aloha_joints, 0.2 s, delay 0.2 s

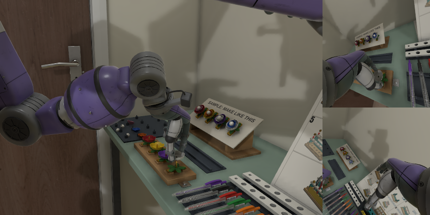R joints 89 43 -38 115 64 -102 35, 493 -163 372, 0 0 -100, 95 30 0, 96, tips 15 -12 123, 21 106 124, 4 106 125, -13 107 122. L joints 34 3 -41 108 -24 -103 61, 439 39 60, 0 0 -100, -88 -48 0, 22, tips 15 -21 124, 15 -72 126, 6 -44 72, -10 -40 64. Torso joints 480. Base. Camera 83 -458 339, 51 82 -27, 85 -53 1
[0.596, 0.048, -0.712, 1.892, -0.413, -1.792, 1.068, 0.23, 0.015, -0.021, 0.124, 0.015, -0.072, 0.126, 0.006, -0.044, 0.072, -0.010, -0.040, 0.064, 1.547, 0.759, -0.655, 2.005, 1.120, -1.775, 0.606, 1.00, 0.015, -0.012, 0.123, 0.021, 0.106, 0.124, 0.004, 0.106, 0.125, -0.013, 0.107, 0.122, 0.480, 0.000, 0.000, 0.000]

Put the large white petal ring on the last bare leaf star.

[0.590, 0.055, -0.705, 1.893, -0.396, -1.775, 1.061, 0.20, 0.015, -0.022, 0.124, 0.015, -0.070, 0.125, 0.006, -0.044, 0.073, -0.010, -0.040, 0.064, 1.546, 0.759, -0.655, 2.005, 1.120, -1.775, 0.606, 1.00, 0.015, -0.012, 0.123, 0.021, 0.106, 0.124, 0.004, 0.106, 0.125, -0.013, 0.107, 0.122, 0.480, 0.000, 0.000, 0.000]
